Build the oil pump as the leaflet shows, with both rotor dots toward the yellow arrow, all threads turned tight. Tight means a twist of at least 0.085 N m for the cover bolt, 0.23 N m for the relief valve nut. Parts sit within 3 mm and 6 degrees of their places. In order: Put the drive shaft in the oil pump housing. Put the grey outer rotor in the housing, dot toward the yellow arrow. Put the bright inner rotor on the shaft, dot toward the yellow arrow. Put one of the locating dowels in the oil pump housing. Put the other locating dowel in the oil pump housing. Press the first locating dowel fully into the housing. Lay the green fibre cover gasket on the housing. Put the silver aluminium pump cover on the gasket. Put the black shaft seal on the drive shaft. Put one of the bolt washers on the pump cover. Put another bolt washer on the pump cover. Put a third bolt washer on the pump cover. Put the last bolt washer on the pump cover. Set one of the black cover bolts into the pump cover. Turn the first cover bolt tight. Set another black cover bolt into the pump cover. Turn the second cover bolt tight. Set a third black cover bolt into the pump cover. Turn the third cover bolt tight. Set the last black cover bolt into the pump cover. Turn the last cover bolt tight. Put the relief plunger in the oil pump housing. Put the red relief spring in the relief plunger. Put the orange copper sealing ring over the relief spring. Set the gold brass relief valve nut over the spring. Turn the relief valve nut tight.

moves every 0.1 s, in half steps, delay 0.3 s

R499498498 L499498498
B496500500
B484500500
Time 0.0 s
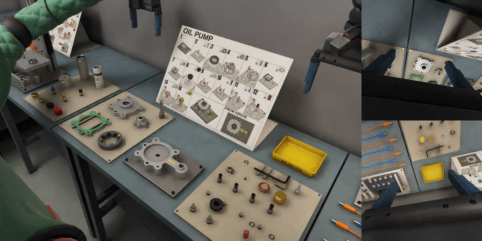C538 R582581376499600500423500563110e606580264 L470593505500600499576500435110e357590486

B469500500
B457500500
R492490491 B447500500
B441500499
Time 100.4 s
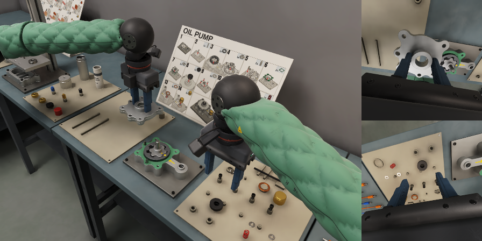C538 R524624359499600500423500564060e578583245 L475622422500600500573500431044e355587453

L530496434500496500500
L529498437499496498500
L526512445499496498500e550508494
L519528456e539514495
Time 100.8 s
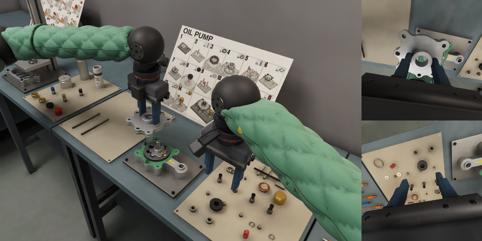C538 R524624359499600500423500564060e578583245 L481623408499600500575500433044e366586452

L509540476500498500500
L500546492
L498532499
L496520499
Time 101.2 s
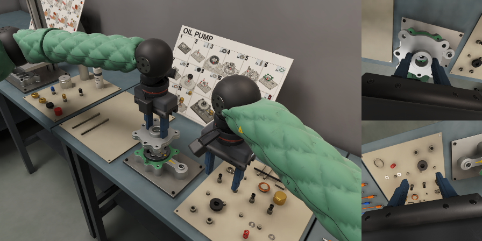C538 R524625358499600500423500564060e578583245 L486629399500600500576500435044e373589451

L496508499
hold
hold
L498494499
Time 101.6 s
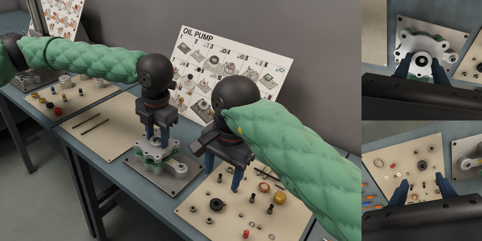C538 R524624359499600500423500564060e578583245 L486634399500600499576500435044e373592452

hold
hold
L498496501
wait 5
L496498499
L498502499
L498504499
L498502499
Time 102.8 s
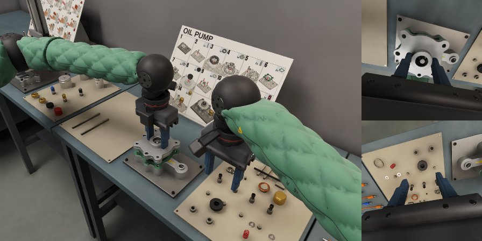C538 R524624359499600500423500564060e578583245 L486634399500600499576500435044e373592452

L498502499
L498502499
L498504499
L496502499
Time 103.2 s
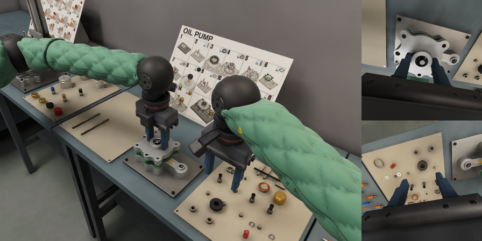C538 R525624359499600500423500564060e578583245 L486636399500600499576500435044e373593452

L496502499
L498502499
L498504499
L498504499
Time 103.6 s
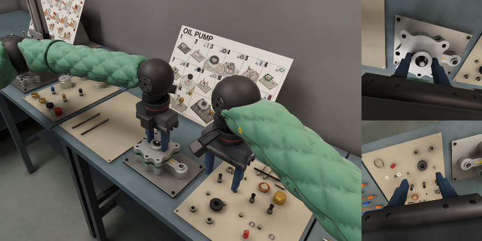C538 R524624359499600500423500564060e578583245 L486637399500600499576500435044e373593452

L498502499
L498502499
L498502499
L498502499
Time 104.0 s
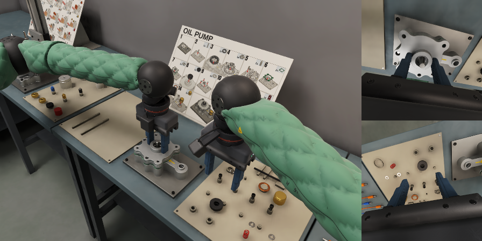C538 R524624359499600500423500564060e578583245 L486639399500600499576500435044e373594452

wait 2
L498506499
L498510499
L498512499
L498514499
L498516499
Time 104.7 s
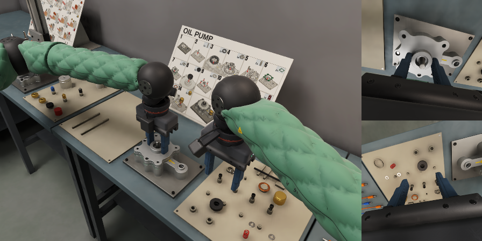C538 R524624358499600500423500564060e578583245 L486639399500600499576500435044e373595452

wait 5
L498512499
L498508499
L498504499
L498502499500500500516
hold
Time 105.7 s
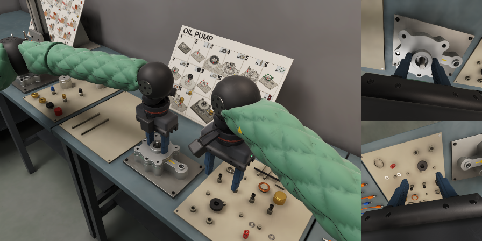C538 R524624359499600500423500564060e578583245 L486639399500600500576500435044e373595452

L498500499
hold
hold
hold
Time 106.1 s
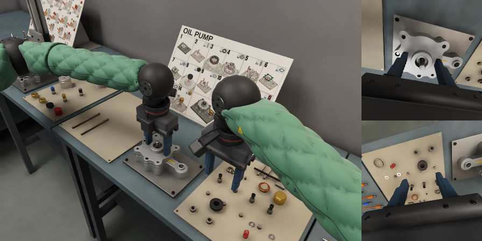C538 R525624359499600500423500564060e578583245 L486640399500600500576500435060e373595452

L498492499500500500507
L498484499500500500526
L498472499
L496462499500500500523
L496456499
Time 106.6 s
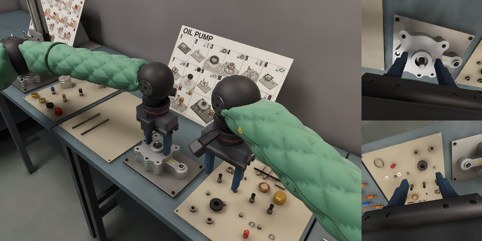C538 R524624359499600500423500564060e578583245 L486638399500600500576500435081e373594452

L498456499500500500506
L498466499
L498478499
L496490499
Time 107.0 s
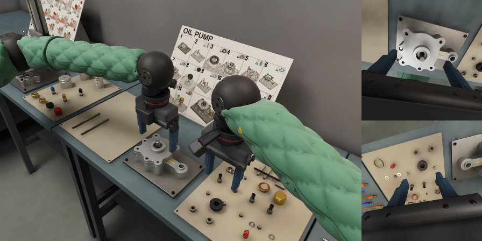C538 R524624358499600500423500564060e578583245 L486631399500600500576500435110e373591451

hold
hold
hold
hold
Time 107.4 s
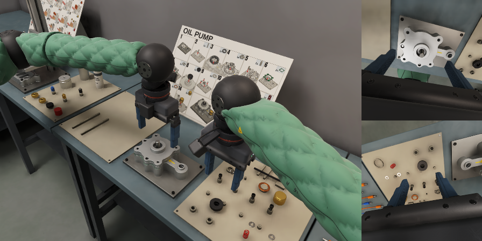C538 R524624359499600500423500564060e578583245 L486628399500600500576500435110e374589451

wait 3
R498504499 L494494505
R498512499500500500503 L488486511
R496526501 L477474521e480490503
R496538501500500500495 L466464530e465486505
R496550499 L454462543e448488506
R499560498501500498496 L445472553
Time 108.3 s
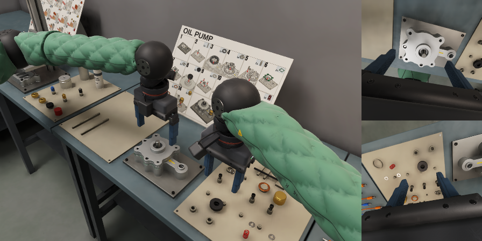C538 R524627359499600500423500564063e578584245 L484626401500600500576500435110e371588452

R500554500 L443474559
R498546501 L441478560
R498534499 L441480560499500502500
R498520499 L439482559
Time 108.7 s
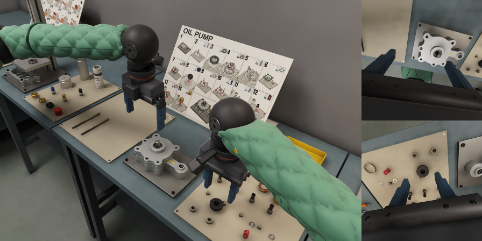C538 R525639359500600500423500564056e578590244 L474620411500600499576500435110e358586453

R498508499 L439480559e436500498
Re500500508 L440480557e438498497
L442480558e441500495
L444480557e445502495
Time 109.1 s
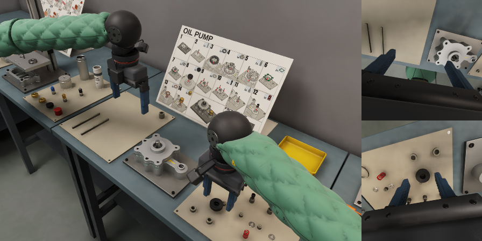C538 R525644359500600500423500564056e578593244 L462616424499600499576500435110e343586453

L442482556e446504493
L442480558e444502492
L442482556
L442480556
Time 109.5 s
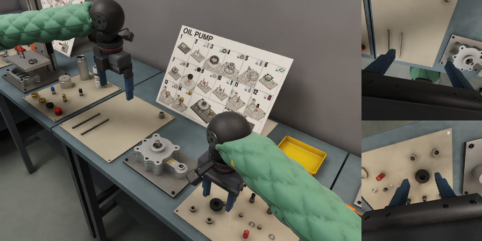C538 R524644359500600500423500564056e578592244 L450613436499600499576500435110e329585452

L443482554
L445480555
L448482551
L454486543
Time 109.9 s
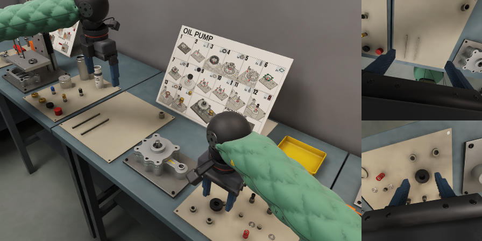C538 R524644359500600500423500564056e578592244 L439609448499600499576500435110e317586449

L466488530
L480492517
L492494506
hold
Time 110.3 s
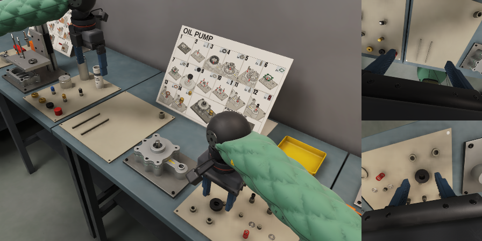C538 R524644359500600500423500564056e578592244 L429607457499600499576500435110e309586447

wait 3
L501496496
hold
L501496496
L501496496
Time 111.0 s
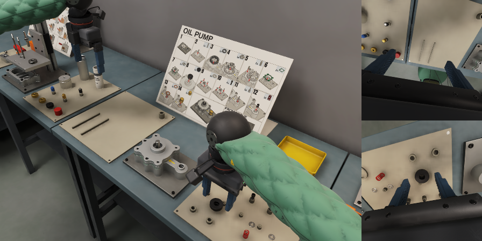C538 R524644359500600500423500564056e578592244 L428607458499600499576500435110e308586447

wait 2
R499500498500498500503
R499504498500498500492
R501510498
R500512500499500502486
R500514500
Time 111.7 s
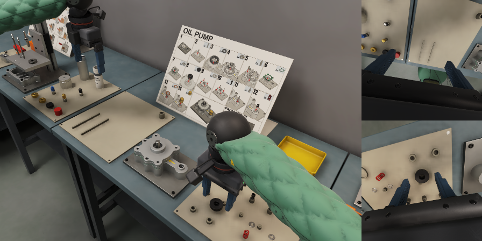C538 R524645359500600500422500563056e578592244 L428606458499600499576500435110e308586447

R500514500
R501510498
R499506498
hold
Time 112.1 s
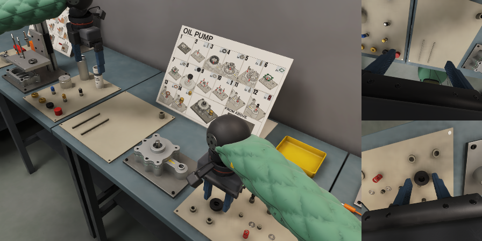C538 R524648359499600499422500563045e578594245 L428606458499600499576500435110e308586447

hold
R501498498502500501460
R501498498502500501460
R501498498500500500460
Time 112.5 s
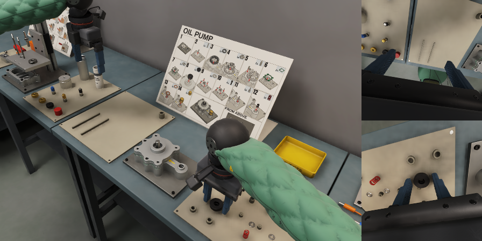C538 R524649359499600499422500563045e578594245 L428606458499600499576500435110e308586447

R499496498500500500460
hold
hold
R501498498
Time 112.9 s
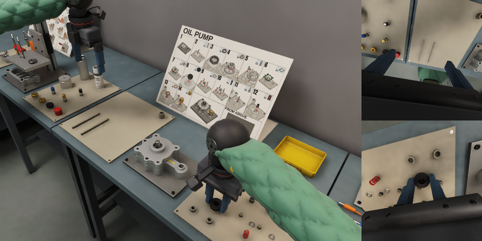C538 R524649359499600500422499563032e578594244 L428606458499600499576500435110e308586447

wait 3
R501490498
R499478498
R498460499
R495446503
R484438512
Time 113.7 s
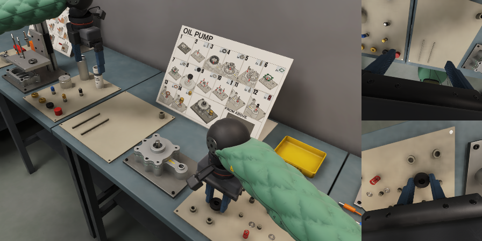C538 R524648359499600500422499563032e578594244 L428606458499600499576500435110e308586447

R472438523e494472548
R463442533e495470561 Le508496500
R458446538
R453444540
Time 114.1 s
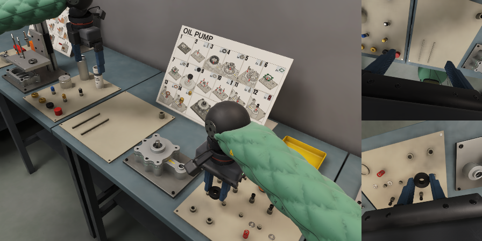C538 R521636362499600500422499563032e578588249 L428606458499600499576500435110e309587447

R453454540
R451462546
R450474550
R445488553e480490584
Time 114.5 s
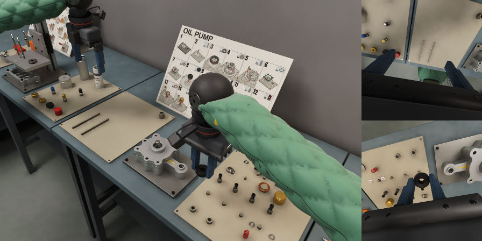C538 R512626370499600500422499563032e576583262 L428607458499600499576500435110e308585446

R445494553e479492581
R443498552e474496582
R445498553e472502581
R445498553e470502581
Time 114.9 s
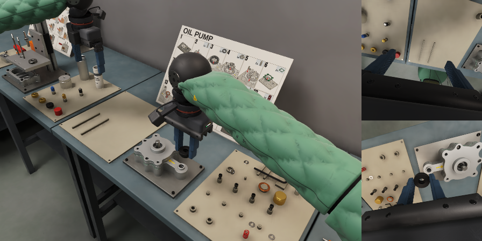C538 R501623382499600500422500563032e572579277 L428606458499600499576500435110e308585446

R447496553
R454506543
R465512534
R480516517
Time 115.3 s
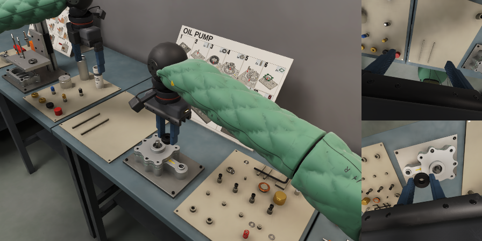C538 R490623393499600499422500563032e567578293 L428606458499600499576500435110e308585446

R493514504
R501508498
R501502496
hold
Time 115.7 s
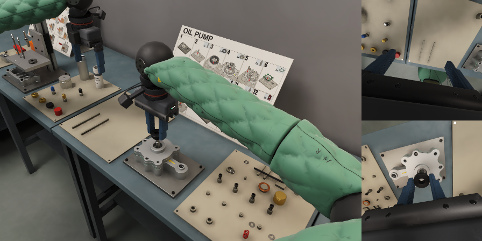C538 R485626398499600500422499563032e564580299 L428607458499600499576500435110e308585447

hold
hold
R501498498
R502500499
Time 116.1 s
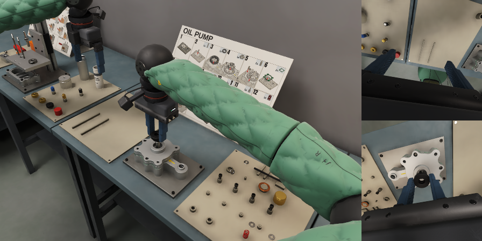C538 R485627398499600500422499563032e564580299 L428606458499600499576500435110e308585446

R502504499501502498500
R501506498
R499506498
R501504498
R501506496
